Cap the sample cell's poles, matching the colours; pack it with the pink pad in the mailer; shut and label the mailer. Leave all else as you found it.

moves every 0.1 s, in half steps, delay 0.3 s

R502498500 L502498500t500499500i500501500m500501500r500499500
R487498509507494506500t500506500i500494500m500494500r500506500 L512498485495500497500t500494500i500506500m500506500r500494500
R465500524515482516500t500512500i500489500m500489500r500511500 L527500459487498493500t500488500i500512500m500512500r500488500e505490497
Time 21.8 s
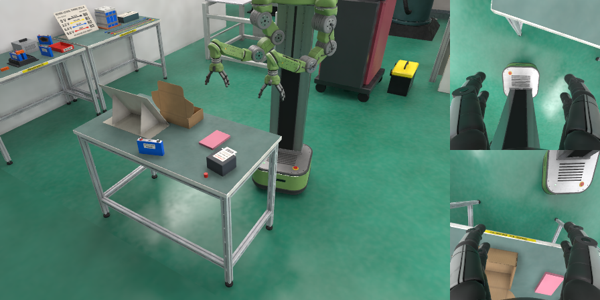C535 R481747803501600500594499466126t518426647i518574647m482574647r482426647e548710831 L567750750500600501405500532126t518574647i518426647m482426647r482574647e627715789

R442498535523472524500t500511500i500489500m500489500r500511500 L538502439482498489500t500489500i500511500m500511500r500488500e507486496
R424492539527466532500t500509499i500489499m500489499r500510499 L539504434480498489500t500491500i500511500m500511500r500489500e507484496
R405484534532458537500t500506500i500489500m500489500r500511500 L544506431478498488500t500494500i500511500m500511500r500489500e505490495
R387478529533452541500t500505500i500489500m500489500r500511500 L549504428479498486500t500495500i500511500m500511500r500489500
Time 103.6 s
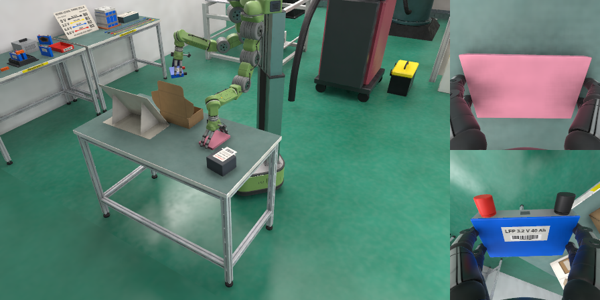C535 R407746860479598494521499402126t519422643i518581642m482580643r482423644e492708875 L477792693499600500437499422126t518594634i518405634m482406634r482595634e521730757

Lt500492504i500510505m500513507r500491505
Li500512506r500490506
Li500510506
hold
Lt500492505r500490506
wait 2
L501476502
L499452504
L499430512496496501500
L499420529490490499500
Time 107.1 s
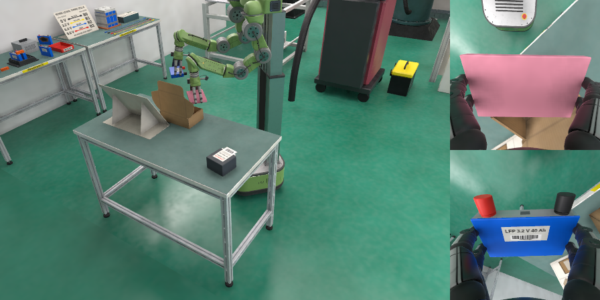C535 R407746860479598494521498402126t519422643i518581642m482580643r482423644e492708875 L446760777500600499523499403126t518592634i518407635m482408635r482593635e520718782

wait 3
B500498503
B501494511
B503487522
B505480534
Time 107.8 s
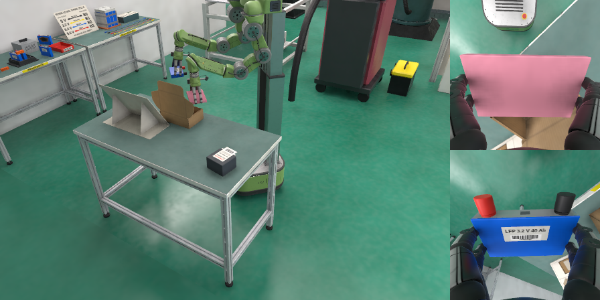C535 R407746860479598494521498402126t519422643i518581642m482580643r482423644e492708875 L446761777500600500523500403126t518592634i518407635m482408635r482593635e520718781

B507473546
B509467556
B510463564
L501498502 B511459570
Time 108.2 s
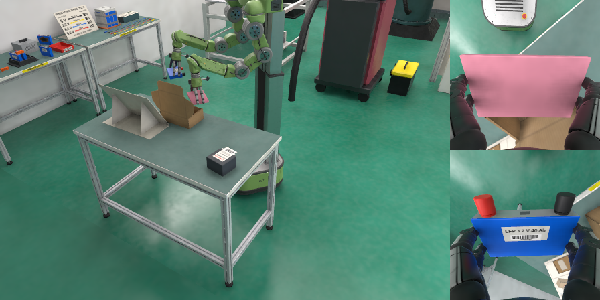C535 R403746855480598493528499404126t519422643i518581642m482580643r482423644e487708876 L448761774500600500530500405126t518592634i518407635m482408635r482593635e521718784

B512457576
B513455579
B513454580
B513454579
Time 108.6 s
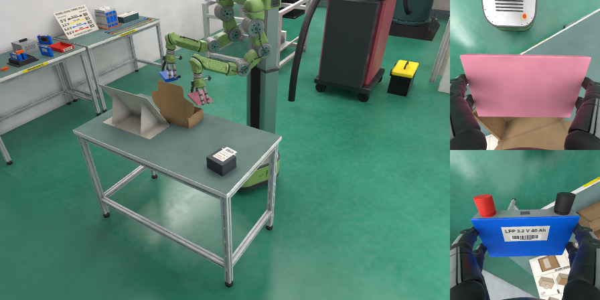C535 R393746842482598489546499411126t519422643i518581642m482580643r482423644e473708878 L453760771500600500548500412126t518592634i518407635m482408635r482593635e523718794

B513455577
B512458573
B510462566
B509467558
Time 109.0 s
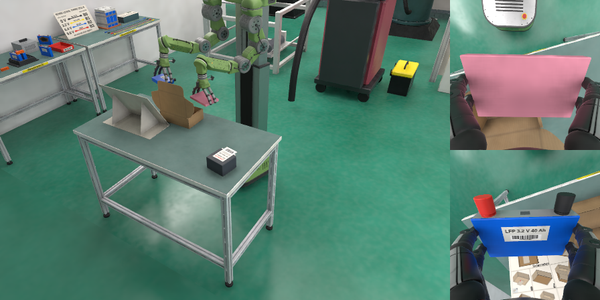C535 R385746823485598485565498424126t519422643i518581642m482580643r482423644e455708877 L460760769500600500567500426126t518592634i518407635m482408635r482593635e523718807

B507472549
B505478539
B503485526
B502492514
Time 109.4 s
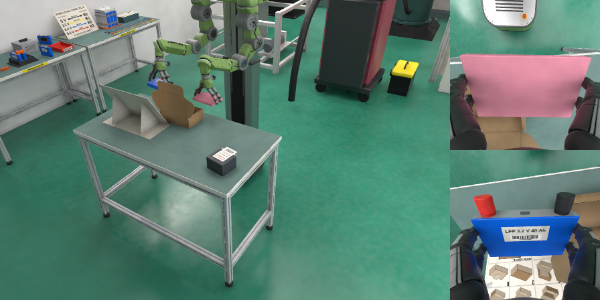C535 R382746807488598482578498438126t519422643i518581642m482580643r482423644e440708873 L465760767500600500579499439126t518592634i518407635m482408635r482593635e521718818

hold
hold
hold
hold
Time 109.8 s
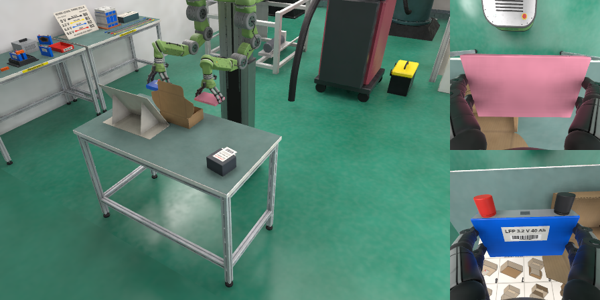C535 R382746801489598481582498443126t519422643i518581642m482580643r482423644e434708870 L468760767500600500583499445126t518592634i518407635m482408635r482593635e519718822

hold
hold
L477500500
L451502498
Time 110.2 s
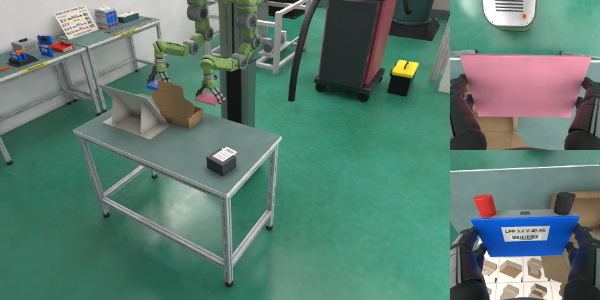C535 R382746801489598481582499443126t519422643i518581642m482580643r482423644e434708870 L468760767500600500583500445126t518592634i518407635m482408635r482593635e519718822

Rm500436505r500565503 L421502493
L402500490
L389500491
L385504492
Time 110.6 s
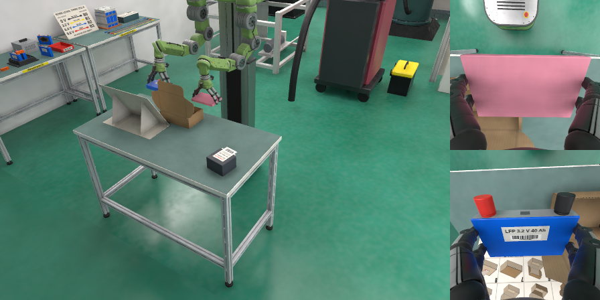C535 R382746801489598481582499443126t519422643i518581642m482580643r482423644e434708870 L461761767501600500583499445126t518592634i518407635m482408635r482593635e516718820

L389510491
L400516489
L424522491
L452524494
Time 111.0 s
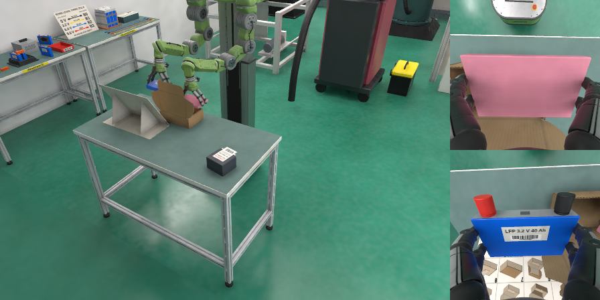C535 R382746801489598481582499443126t519422643i518581642m482580643r482423644e434708870 L437762764502600500583499445126t518592634i518407635m482408635r482593635e500713811

L480516499
Lt500493505i500508505
hold
hold
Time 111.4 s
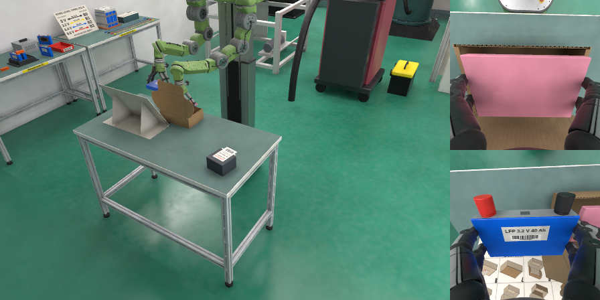C535 R382746801489598481582498443126t519422643i518581642m482580643r482423644e434708870 L422767762502600500583499445126t518592634i518407635m482408635r482593635e487709805

hold
hold
hold
hold
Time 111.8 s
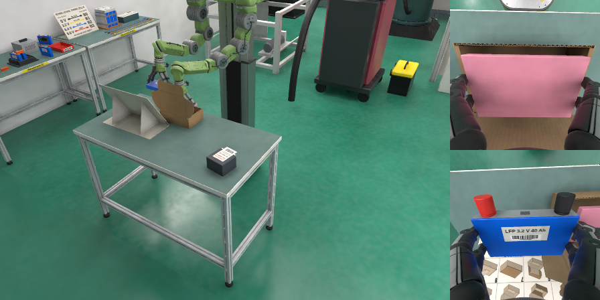C535 R382746801489598481582498443126t519422643i518581642m482580643r482423644e434708870 L422767762500600500583499445126t518592635i518407635m482408635r482593635e487709805

L504498501
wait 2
L499514496
L494532492
L492546492
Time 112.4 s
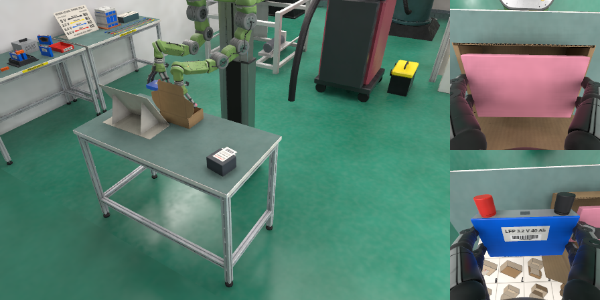C535 R382746801489598481582498443126t519422643i518581642m482580643r482423644e434708870 L422768762500600500583499445126t518592635i518407635m482408635r482593635e487709805

L493550494500498502500
L499554496
L500554498
L500550500
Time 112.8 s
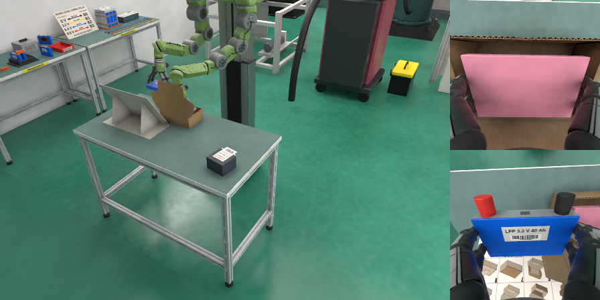C535 R382746801489598481582498443126t519422643i518581642m482580643r482423644e434708870 L421775760501600500583499445126t518592635i518407635m482408635r482593635e485710804

L502540500
L502530500
L501524502
L503514503
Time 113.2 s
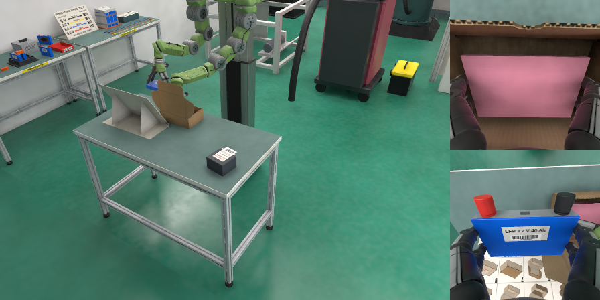C535 R382746801489598481582498443126t519422643i518581642m482580643r482423644e434708870 L420787760500600500584500445126t518592635i518407635m482408635r482593635e483711803

hold
hold
Lt500497502i500504502m500506504r500495503
Lt501500500i500500501m500500501r500500501
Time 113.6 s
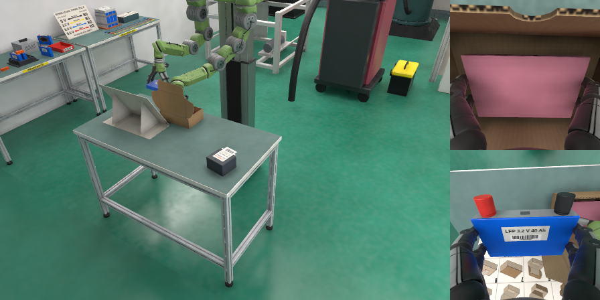C535 R382746801489598481582498443126t519422643i518581642m482580643r482423644e434708870 L420791760500600499584499446126t518592635i518407635m482408635r482593634e483711802

Lt500501499i500499499m500499499r500501499
Lt500501499i500498499m500499499r500502499
Lt500502498i500498499m500498499r500502499
Lt500503497i500497498m500497498r500503498
Lt500505495i500495497m500494496r500505497
Li500496497m500495497r500503498
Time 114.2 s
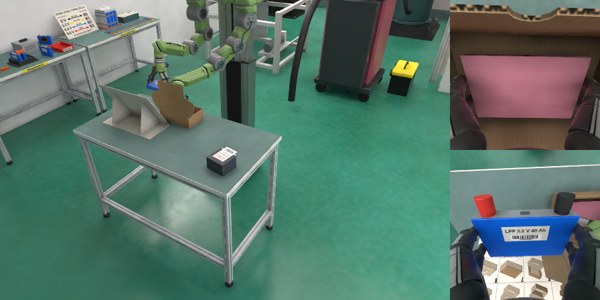C535 R382746801489598481582498443126t519422643i518581642m482580643r482423644e434708870 L420791760500600500584500445126t519594633i518405634m482406634r482596633e483712802

Lt500502498i500499499r500501499
Li500500499
hold
hold
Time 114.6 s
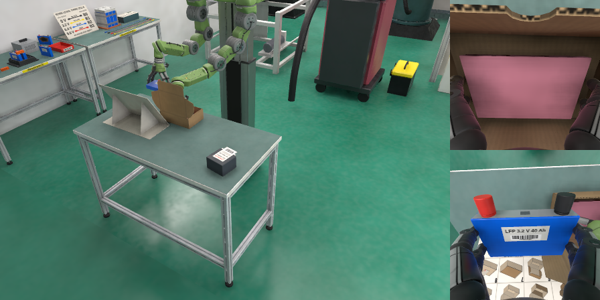C535 R382746801489598481582498443126t519422643i518581642m482580643r482423644e434708870 L420791760500600500584500445126t519599628i518401631m482400630r482600631e483712802

hold
hold
hold
L501496502
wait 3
L505474503
L509446506
L511426507
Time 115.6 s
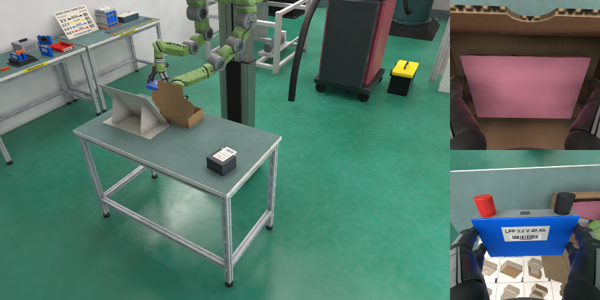C535 R382746801489598481582498443126t519422643i518581642m482580643r482423644e434708870 L420791760500600500584500445126t519599628i518401631m482400630r482599630e483712802

L513416505e511496505
L523410500501500504500
R506494500 L537414491503502511500
R522498487499500498500 L564426477505506520500
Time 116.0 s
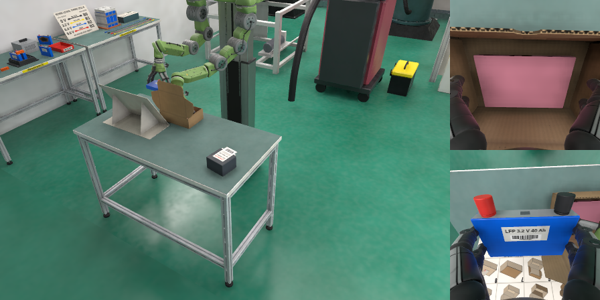C535 R382746801489598481582498443126t519422643i518581642m482580643r482423644e434708870 L420782760500600499584500445126t519599628i518401631m482400630r482599631e485712804

R541502469497500495500 L587438464504512526500
R566504451494500490500 L604448456501524529500
R582504438493498486500 L607450453498536531500
R587508425496498493500 L601448451496546532500
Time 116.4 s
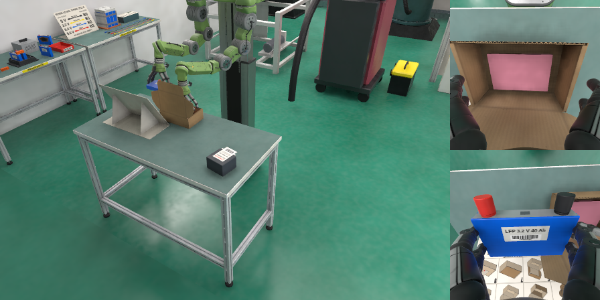C535 R383747800490598481582497443126t519422643i518581642m482580643r482423644e434708870 L427765758491600500582508444126t519599628i518401631m482400630r482599631e494713806

R585512418498498501500 L586446452496550532500
R584518414500498506500 L565440455497554530500
R579524415502498509500 L544436457499556529500
R574532420502500509500 L521434458499556529500
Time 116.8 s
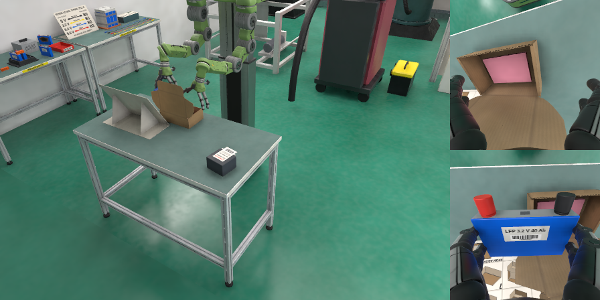C535 R398749787497598478582490444126t519422643i518581642m482580643r482423644e436708866 L448754749469595504563523426126t519599628i518402631m482400630r482599631e510717806

R566540426502500509500 L506430458501554529500
R547544444 L499424463500550531500
R527548466499498504500 L499422465498546531500
R508550484 L507432473496534524500
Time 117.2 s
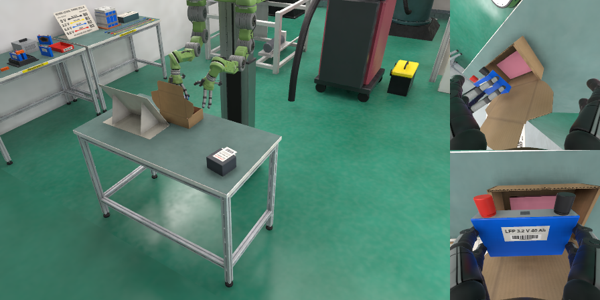C535 R415756769491598480583496444126t519422643i518581642m482580643r482423644e440707854 L457741740453586518523532408126t519599628i518402631m482400630r482599631e515711796

R496548493e498510491 L515448483496520517500e506446467
R494544499e496516493 L512472495498508510500
R496536501 L506488501
R497530503
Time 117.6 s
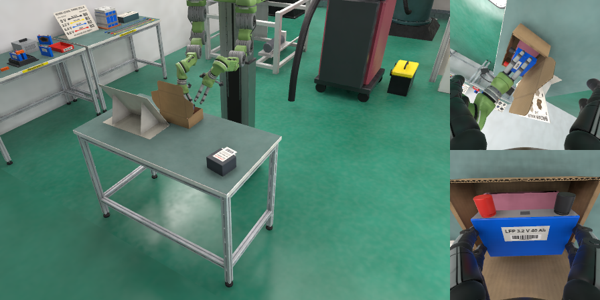C535 R422768760488598482583500445126t519422643i518581642m482580643r482423644e442709846 L457726732445576535485532406126t519599628i518402631m482400630r482599631e514697782

R496520501 L500496502500500500500
R497520503
R499518504
R501508504t499536507i501441507m501437505r501566503 L500498506
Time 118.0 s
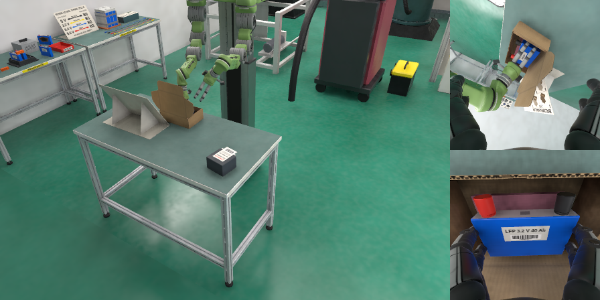C535 R421777759488598481583499445126t519422643i518581642m482579643r482423644e442711845 L459722731443574536480530407126t519599628i518402631m482400630r482599631e515693780

hold
hold
hold
hold
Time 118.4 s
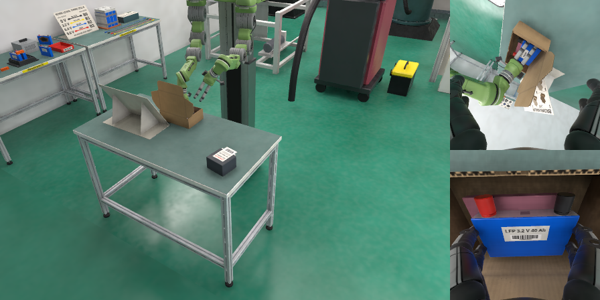C535 R421781758488597480583499445126t519422643i518581642m482580643r482423644e441713845 L459722731443574536480531407126t519599628i518402631m482400630r482599631e515693780

hold
hold
L499498506
hold
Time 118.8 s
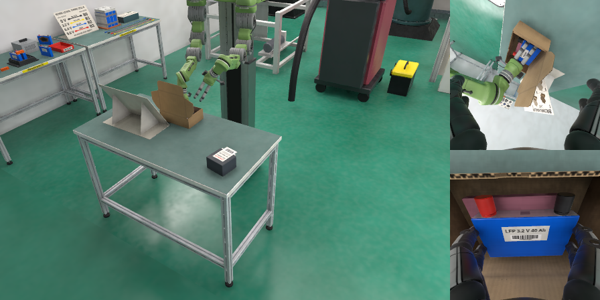C535 R421781759489597479583498445126t518422643i518581642m482580643r482423644e441713846 L459722731443574536480531407126t519599628i518402631m482400630r482599631e515693780

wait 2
R499502504t500518505i500471508m500468508r500533507 Lt500494505i500506503m500506503r500494503
Rt500499500i500500501m500500501r500500501 Lt500488510i500512508m500512507r500488508
Ri500501499m500501499r500499499 Lt500488510i500513509m500512508r500487509
Rt500499500i500501499m500501499r500499499 Lt500489508i500511508m500512508r500488508
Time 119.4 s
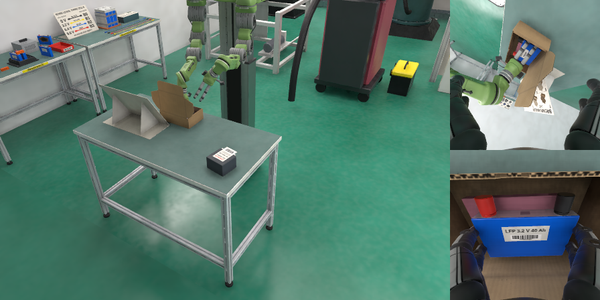C535 R421781759489597479583498445126t518422643i518581642m482580643r482423644e441713846 L458722731443574536480531407126t519599628i518402631m482400630r482599631e515694780

R501500502t500499500i500500499m500501499r500499499 Lt500489507i500511507m500512508r500489507
Rt500498499i500501499m500501499r500498499 Lt500490507i500514507m500513508r500487507
Rt500490493i500508494m500508494r500491494 Lt500491505i500514505m500512506r500488505
Rt500486489i500517489m500514491r500485489 Lt500492503i500512503m500512504r500489503
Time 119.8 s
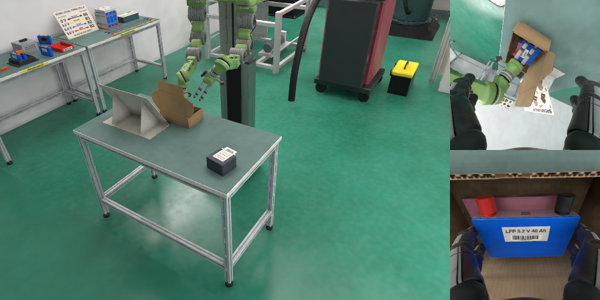C535 R421781759489597480583499445126t518420643i518585640m482583641r482420643e441713845 L459722731443574536480531407126t519586639i518414640m482412638r482586639e515694780

Rt500490493i500513492m500511493r500488492 Lt500492501i500510500m500511501r500490501
Rt500497498i500505497m500505497r500495497 Li500512500m500511500r500488500
Rm500499500 Lt500495500i500512500m500512500r500488500
Rm500497502r500502501 Lt500494500i500512500m500512500r500488500
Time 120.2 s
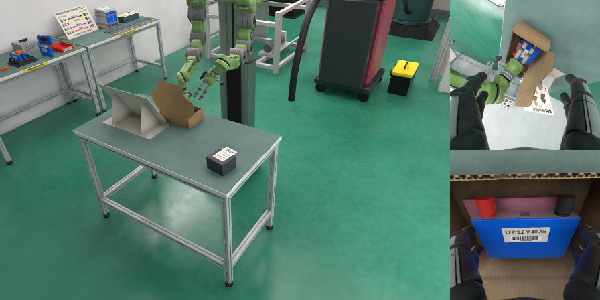C535 R421782759488597481583499445126t518411636i518592635m482590636r482413638e442713845 L458722731443574536480531407126t519574646i518430647m482427646r482572646e515694780

Rm500497501 Lt500490500i500512500m500512500r500487500
R500498502i500502498 Lt500490500i500512500m500512500r500487500
Ri500503498 Lt500491500i500512500m500512500r500488500
Lt500491500i500505500m500512500r500489500
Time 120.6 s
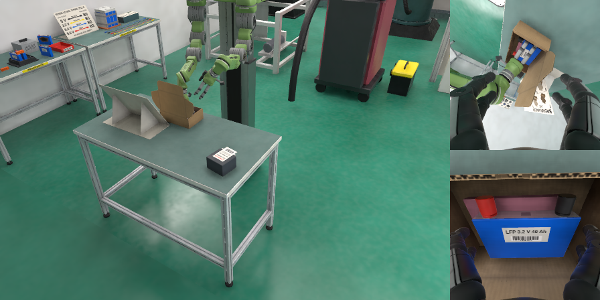C535 R421782759488597481584499445126t518407634i518596633m482594634r482408635e441713845 L458722731443574536480531407105t519565647i518445647m482442647r482557646e515694780

Lt500491500i500505500m500505500r500495500
Ri500503498 Lt500490500i500504500m500505500r500496500
Lt500490500i500504500
Ri500504497 Lt500499500i500505500m500505500r500495500
